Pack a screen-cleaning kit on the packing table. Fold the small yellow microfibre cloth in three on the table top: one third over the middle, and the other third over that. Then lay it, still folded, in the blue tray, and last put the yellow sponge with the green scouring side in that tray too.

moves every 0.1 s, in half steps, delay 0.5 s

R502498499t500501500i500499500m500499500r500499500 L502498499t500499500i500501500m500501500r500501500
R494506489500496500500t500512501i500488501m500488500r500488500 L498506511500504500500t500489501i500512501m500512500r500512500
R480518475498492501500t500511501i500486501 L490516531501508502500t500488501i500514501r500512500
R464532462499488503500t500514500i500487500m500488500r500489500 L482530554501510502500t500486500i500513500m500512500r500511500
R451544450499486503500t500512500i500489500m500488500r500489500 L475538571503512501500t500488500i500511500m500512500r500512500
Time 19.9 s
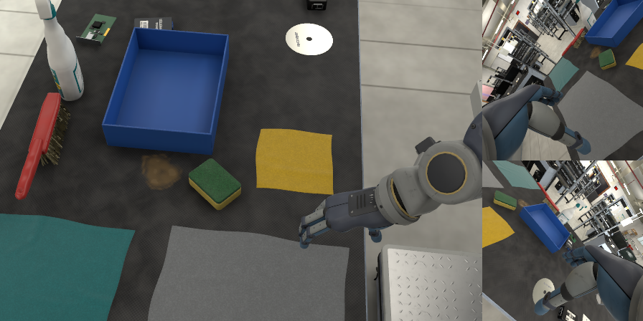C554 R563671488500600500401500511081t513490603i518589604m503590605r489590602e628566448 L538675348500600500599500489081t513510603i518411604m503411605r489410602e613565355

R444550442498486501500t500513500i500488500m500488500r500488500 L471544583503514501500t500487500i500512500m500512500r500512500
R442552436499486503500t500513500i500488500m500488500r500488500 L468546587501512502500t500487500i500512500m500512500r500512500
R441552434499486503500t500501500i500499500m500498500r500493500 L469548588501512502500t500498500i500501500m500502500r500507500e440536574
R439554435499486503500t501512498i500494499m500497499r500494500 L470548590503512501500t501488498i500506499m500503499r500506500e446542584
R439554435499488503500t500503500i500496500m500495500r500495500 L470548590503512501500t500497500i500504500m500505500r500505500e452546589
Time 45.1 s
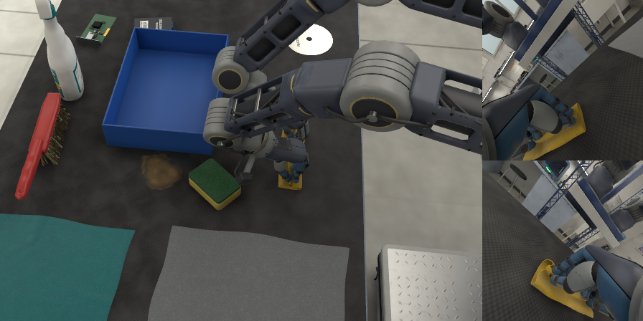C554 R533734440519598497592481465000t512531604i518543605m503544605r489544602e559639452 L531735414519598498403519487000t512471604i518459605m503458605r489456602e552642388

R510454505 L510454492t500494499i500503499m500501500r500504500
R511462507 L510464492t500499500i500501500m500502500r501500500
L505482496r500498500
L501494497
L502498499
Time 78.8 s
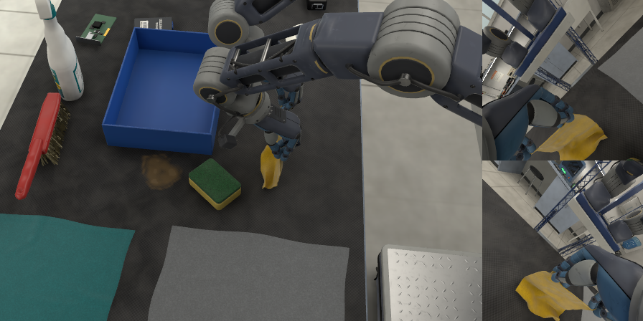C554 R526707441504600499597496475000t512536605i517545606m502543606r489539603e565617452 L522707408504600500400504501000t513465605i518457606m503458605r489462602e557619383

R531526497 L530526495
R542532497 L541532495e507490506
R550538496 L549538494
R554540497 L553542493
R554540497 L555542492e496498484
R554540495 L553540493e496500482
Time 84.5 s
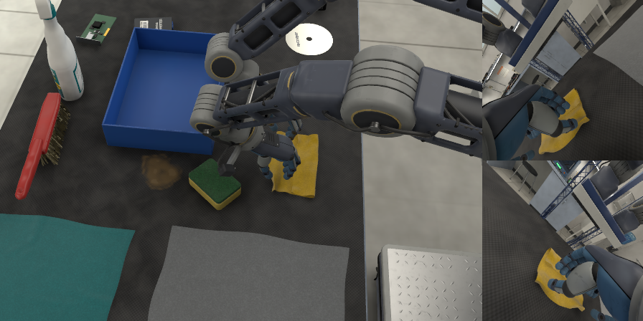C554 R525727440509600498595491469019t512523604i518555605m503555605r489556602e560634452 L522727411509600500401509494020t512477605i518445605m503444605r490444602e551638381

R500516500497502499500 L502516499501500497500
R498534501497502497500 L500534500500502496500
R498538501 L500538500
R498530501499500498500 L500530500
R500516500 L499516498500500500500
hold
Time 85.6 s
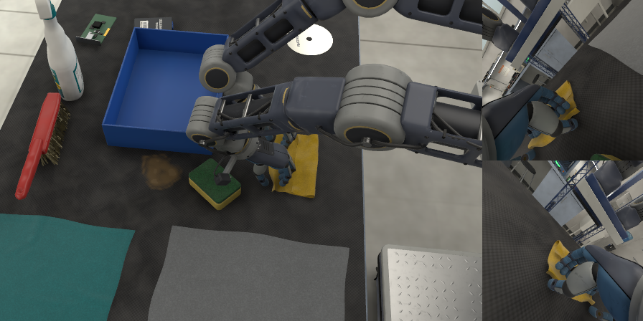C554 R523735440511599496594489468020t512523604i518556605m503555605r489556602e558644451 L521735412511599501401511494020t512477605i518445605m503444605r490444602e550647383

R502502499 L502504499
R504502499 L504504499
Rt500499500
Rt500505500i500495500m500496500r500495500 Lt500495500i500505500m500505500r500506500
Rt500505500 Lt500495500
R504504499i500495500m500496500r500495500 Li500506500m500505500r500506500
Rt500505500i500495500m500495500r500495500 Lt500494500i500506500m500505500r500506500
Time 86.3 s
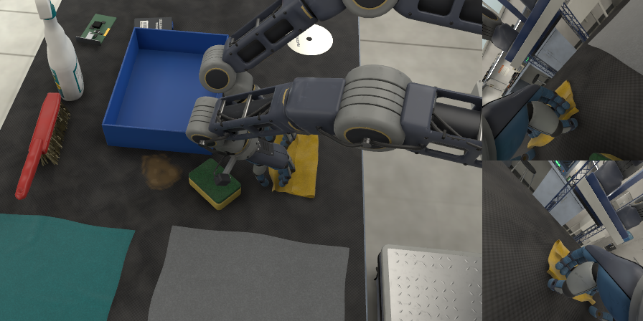C554 R523735440510599496594489468019t512524604i518556605m503555605r489556602e558644451 L521735412511599501401511494020t512476604i518445605m503444605r490444602e550648383

Ri500495500r500495500 Li500506500m500505500r500506500
Rt500505500i500495500m500495500r500495500 Lt500494500i500506500m500505500r500506500
Rt500506500i500494500m500495500r500495500 Lt500493499i500506499m500505500r500506500
Rt500506499i500494499m500495500r500495500 Lt500493499i500507498m500505500r500506500
Rt500507499i500493498m500495500r500495500 L504504500t500493500m500505500r500505499
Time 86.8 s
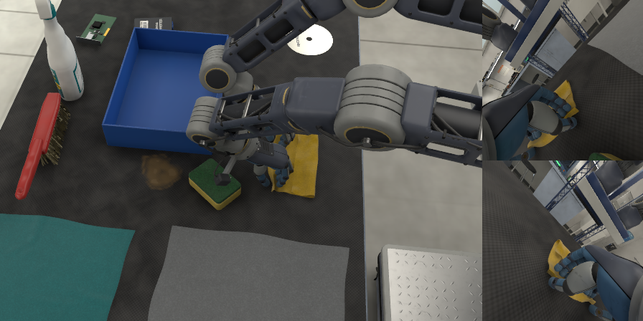C554 R523735440510599496594489468012t513527604i518550605m503551605r489551602e558644451 L520735412510599501401510494012t512474605i518450606m503449605r490450602e550647383

R504502500t500506500m500495500r500495500 Lm500505500
Rt500507500m500495500r500496500 Li500503499
R504504499t500507499 Lt501491497i499505498m500503498
Rt501509497m501496498 Lt501485494i499508497m501505497
Rt501515494i499493497m501495497 Lt502482493i498510496m501506497
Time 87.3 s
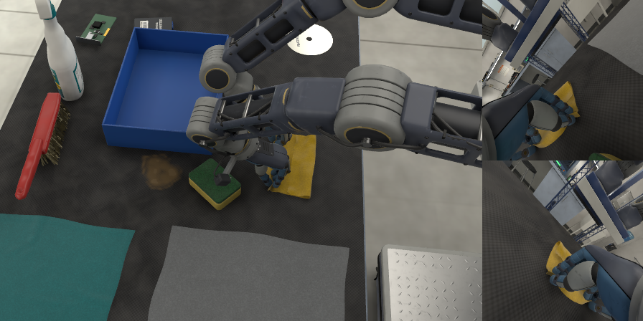C554 R523735440510599496594489468000t513531605i518543606m503543605r489542602e558644451 L520735412510599501401510494000t512468605i518457605m503458606r490460603e550648383

R506506498t502518493i498491497m501494497
hold
hold
hold
R506496498 L506496500
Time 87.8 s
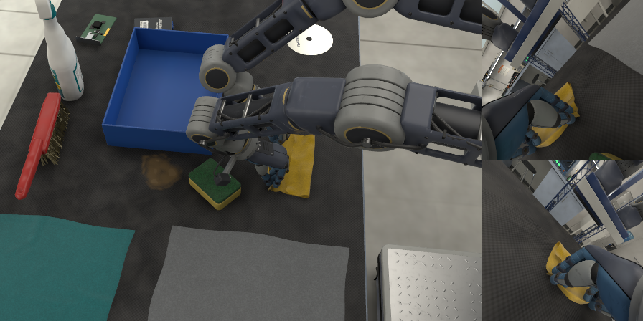C554 R523735440510599496594489468000t512532606i518542605m503540606r489539603e558644451 L520735412510599501401511494000t512467605i518458606m503459606r490461602e550648383

R510486498500500500500 L508486499502498499500
R515476499501500504500 L512476498501498504500
R520474497503500507500 L520474497499500509500
R527478498504500511500 L526478496500500511500
R533484498504500511500 L530484495500500513500
R539492496504500511500 L535492496499500513500
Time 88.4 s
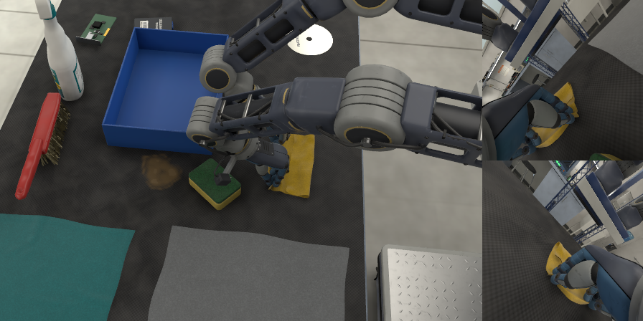C554 R523735440510599496594489468000t511533605i516542605m503540606r489539602e558644451 L521735412511599501401511494000t512467605i517458605m503459606r490461602e550647383

R539500496503500514500 L534500494499500513500
R535510497502500512500 L532510494500500511500
R533516496504500509500 L528516496499500509500
R525518497503500507500 L523518498498500507500
R519514499 L516514498500500506500m501505497
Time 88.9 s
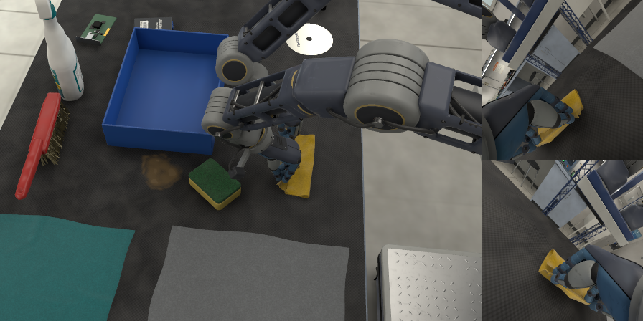C554 R529730439503600499595497468000t511533605i516542605m503540606r489539602e562630454 L526730411503600501400503493000t512467605i517458605m503459606r490461602e552632380

R511508500501500502500t502512496i501495498m501499498r500503500 L509510496t502489496i500505498m500501498r500497501
R503504501t502501498i501505500m500507499r500509500 Lt501499498i501497499m500494499r500492500
R500500500499500496500t501494499i501511501m500512500r500512500 L500500500500500496500t501506500i501490501m500490500r500488501
R500498500497500493500t501492499i500509499m500510499 L500498500499500492500t501507500i500491500m500491500r500492499
R500498500497500493500i500506499r500506500 L500498500501500491500t501507500i500493500m500494500r500493500
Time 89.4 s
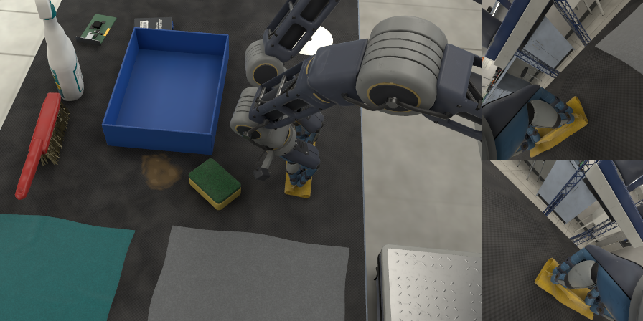C554 R537733438493600502595508469000t511533605i516542605m503540606r489539602e565622456 L533733410493600500400493493000t512467605i517458606m503459606r490461602e554624380

R502500499497500493500t500497501i500502500m500502500 L500498500501500491500i500498500r500497500
R501498497498500494500t500499500 Lt500501500
Li500501500
R502498499 L502498499
hold
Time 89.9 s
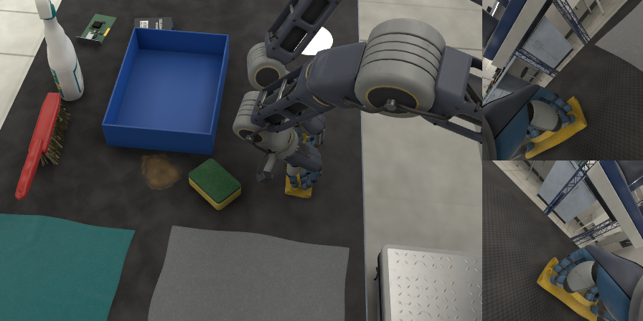C554 R538735439495600501595506468008t513530604i518550606m503550605r489549602e564624456 L534735410495600500400495493008t512470605i518450606m503450606r489451602e553626380

hold
hold
R500496500498500488500 L502500499
R498494501495500474500
R498496501491500469500 L502500499
R500496500489500472500
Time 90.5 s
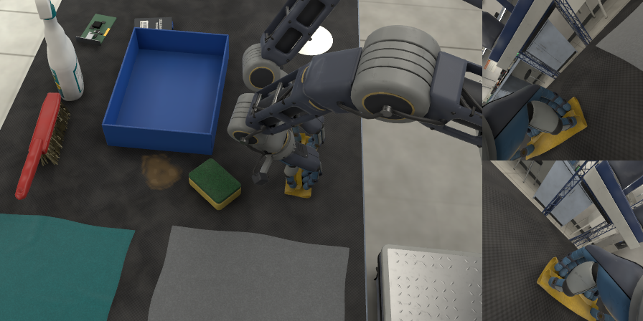C554 R538735438499600500595501469013t513526604i518552606m503552605r489552602e564626456 L534735410499600500400499493013t513473605i518448606m503448605r489448602e553628379

R508496499493500481500
R514496497498500490500
R518498497
R518500497500500500500
R517500500
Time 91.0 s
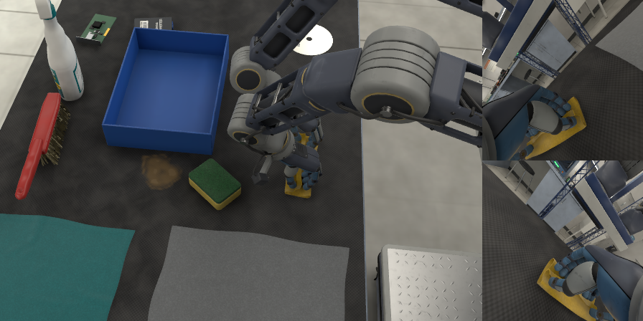C554 R538734439514599496594485469013t513526604i518552606m503552605r489552602e561633456 L534735410499600500400499493013t513473605i518448606m503448605r489448602e553628379

R515500499
R512500498
R512500498
hold
hold
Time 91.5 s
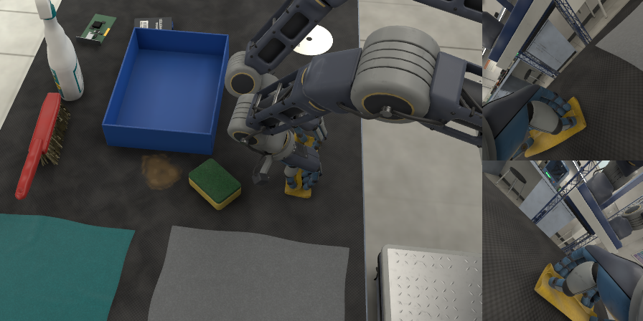C554 R541734438523597493592476469013t513526604i518552606m503552605r489552602e561637456 L534735410499600500400499493013t513473605i518448606m503448605r489448602e553628379

hold
R500488500 L498490501500500496500
R496480500501500502500t500504501i500494500m500495500r500494500 L494480500500502489500t500494500i500506500m500505500r500505500
R494478500 L493474498501502485500
R492480501501500504500t500505500i500493499m500494499r500494500 L492476501502502482500t500494500i500507500m500505500r500506500
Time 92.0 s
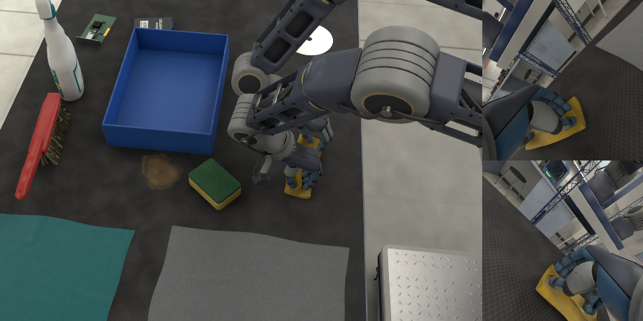C554 R544734438523597493592476469013t513526604i518552606m503552605r489552602e562635457 L534735410499600500400499493013t512473605i518448606m503448605r489448602e553628379

R484484504t500506500i500493500m500494500r500494500 L485482501501504480500t500494500i500507499m500505500r500506500
R478490504501500502500t500506500i500494500m500495500r500494500 L481490501500504483500t500495500i500507499m500505500r500506500
R480498503501500502500t500505500i500497500m500496500r500497500 L484498502500502487500t500494500i500506499m500506500r500506500
R485502501t500505498i499496499 L487502500500502489500t500493499m500506499r500505499
R494510500t500507498m500498500 L496510500t500495499i499501500m500501500r500500499
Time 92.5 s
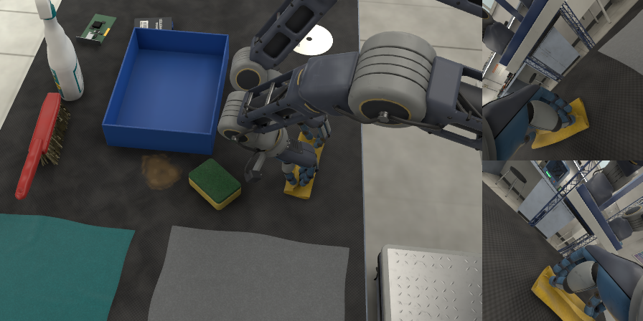C554 R543731438522597493592477469006t513529605i518547606m503548605r489547602e562633457 L533731410508600501400508494004t513469605i518453606m503452605r489452602e552630379

R500516500t500504499i500498499 L500516500t501498499
R503516501t501505499i500497499m500499499 L502516499
R502514499t501503499i500498499m500500499 L502516499
R502512499t501507498i500496499m500498499r500499500 L502512499t501497498i500503499m500501499
R502510499t501511496i499493497m501497499r500496500 L502508499
